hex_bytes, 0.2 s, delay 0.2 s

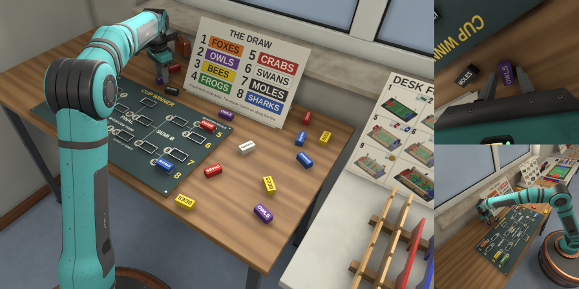R -212 731 1091, 0 100 0, -62 0 78, 42. Camera 1556, 0 71 70, 100 0 0

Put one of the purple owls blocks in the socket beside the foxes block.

8007FF7F180E80B7FFFFF
